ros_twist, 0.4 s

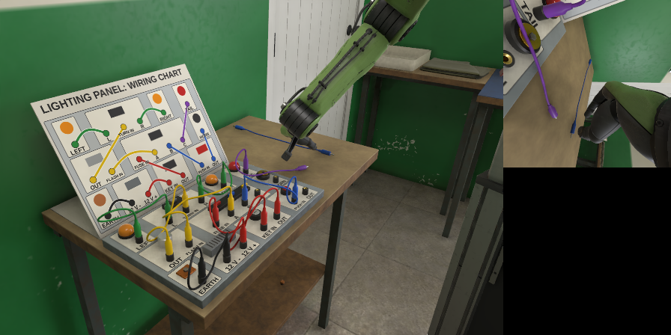R 10 -537 896, -76 -2 -65, -1 -100 3, 11, tips 16 29 124, 15 65 125, 6 44 74, -10 40 66. Camera 690 163 1332, -51 -72 -47, -82 57 1

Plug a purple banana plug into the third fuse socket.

twist: {linear: {x: -0.180, y: -0.023, z: -0.001}, angular: {x: 0.00, y: 0.00, z: -0.33}}
gripper: {position: 0.010}
thumb: {thumb_x: 0.000, thumb_y: 0.000, thumb_z: 0.000}
index: {index_x: 0.000, index_y: 0.000, index_z: 0.000}
middle: {middle_x: 0.000, middle_y: 0.000, middle_z: 0.000}
ring: {ring_x: 0.000, ring_y: 0.000, ring_z: 0.000}
